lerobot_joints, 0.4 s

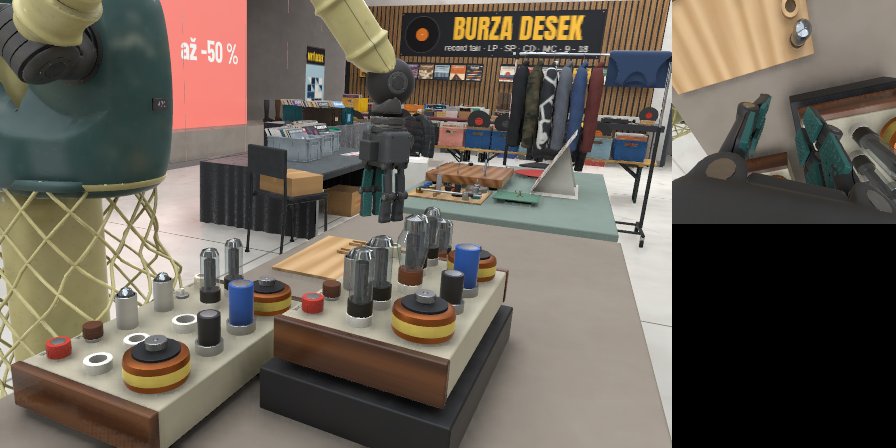R joints 131 10 17 99 -32 -39 -20, 773 -165 191, 0 0 -100, 76 -65 0, 45. Torso joints 723. Base. Camera 941 -1129 409, -25 94 -25, 96 27 4
{"j1.pos": 130.7, "j2.pos": 10.3, "j3.pos": 16.6, "j4.pos": 98.7, "j5.pos": -32.1, "j6.pos": -38.9, "j7.pos": -19.6, "grip.pos": 40, "t1.pos": 722.5, "forward.pos": 0.0, "left.pos": 0.0, "turn_left.pos": 0.0}

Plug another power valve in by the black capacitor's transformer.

{"j1.pos": 124.5, "j2.pos": 5.7, "j3.pos": 20.7, "j4.pos": 88.4, "j5.pos": -30.8, "j6.pos": -42.6, "j7.pos": -17.9, "grip.pos": 40, "t1.pos": 722.8, "forward.pos": 0.1, "left.pos": 0.2, "turn_left.pos": 0.0}
